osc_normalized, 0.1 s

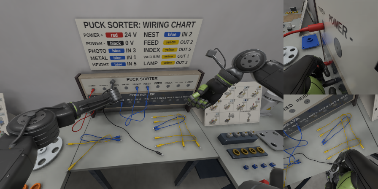R 351 -298 329, -4 87 -49, 37 -44 -82, 14, tips 17 27 106, 17 67 108, 7 43 74, -10 40 66, -21 40 59. L 681 63 135, 51 -12 -85, -23 -97 0, 14, tips 17 -27 106, 17 -68 107, 6 -44 72, -10 -41 62, -22 -40 57. Base. Head -17 36. Camera 107 -29 604, 77 -24 -59, -29 -96 0

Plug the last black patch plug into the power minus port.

[0.000, 0.000, 0.000, 0.000, 0.000, 0.000, 0.71, 0.000, 0.000, 0.000, 0.000, 0.000, 0.000, 0.000, 0.000, 0.000, 0.000, 0.000, 0.000, 0.000, 0.000, 0.000, -0.041, 0.005, 0.038, 0.000, 0.000, 0.000, 0.65, 0.000, 0.000, 0.000, 0.000, 0.000, 0.000, 0.000, 0.000, 0.000, 0.000, 0.000, 0.000, 0.000, 0.000, 0.000, 0.000, 0.000, 0.000, 0.000, 0.000]
